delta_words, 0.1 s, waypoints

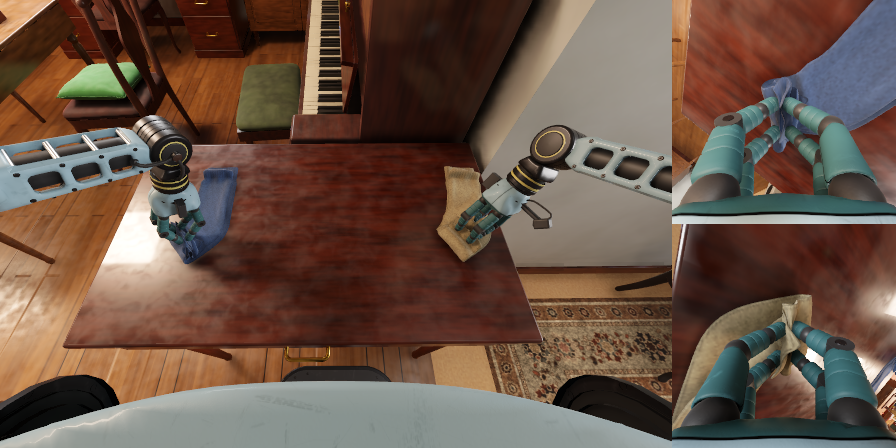R 299 535 315, -39 89 -22, -79 -45 -43, 1, tips 18 -4 131, 19 13 133, -19 12 133, -19 -6 132. L -338 524 308, -26 95 -19, 76 32 56, 1, tips 19 5 132, 19 -12 133, -19 -10 133, -19 8 132. Base. Head 0 58. Camera 703, 0 85 53, 100 0 0

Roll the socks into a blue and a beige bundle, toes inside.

R right 8 down 6 away 6 tipnear 1 tipleft 3 close 1t500525483i500458471m500460471r500536472 L right 26 down 18 away 16 tipnear 6 cw 1 tipleft 9 close 1t500473483i500540472m500540471r500462472 B500499500 E498500
